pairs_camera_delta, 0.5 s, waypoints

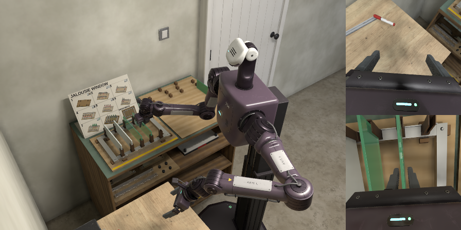R -195 59 2036, -19 56 81, 82 -36 44, 20. L -13 380 1373, -60 50 62, 26 -61 74, 110. Base. Camera 1425, -2 -78 -63

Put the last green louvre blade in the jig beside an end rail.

R: position x=+18 y=-83 z=-18 rotation rx=-0.1 ry=-0.1 rz=+0.0 | L: position x=+0 y=+0 z=+0 | base forward=+0 left=+0 turn_left=+0.0
